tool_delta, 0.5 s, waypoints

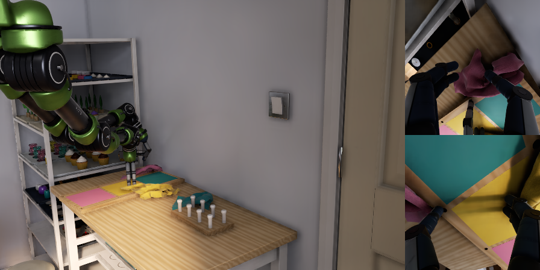R -336 570 1724, 0 100 0, 20 0 -98, 111, tips 0 -64 145, 12 65 146, -12 64 146. L -333 520 1913, -11 99 12, 98 12 -13, 47, tips 0 31 144, 12 -33 146, -12 -32 146. Base. Camera 1383, -1 21 98, 100 3 0

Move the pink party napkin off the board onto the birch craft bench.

R500500499501500500497t500501501i500497501m500498500 L503502503501501500508t500506500i500498500m500497500 B500500500
